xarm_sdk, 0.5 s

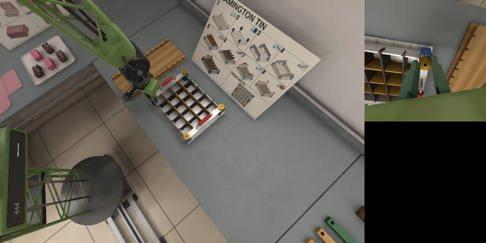R 704 219 918, 0 0 -100, -73 68 0, 24. Base. Camera 781 -144 1556, 3 32 -95, 95 -30 -7
arm.set_servo_cartesian([703.8, 219.4, 918.4, -180.0, 0.2, -133.1])
arm.set_gripper_position(200)
base.move(0.0, 0.0, 0.0)

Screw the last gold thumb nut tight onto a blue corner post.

arm.set_servo_cartesian([703.7, 219.5, 917.4, -180.0, 0.2, -179.5])
arm.set_gripper_position(116)
base.move(0.0, -0.1, 0.0)
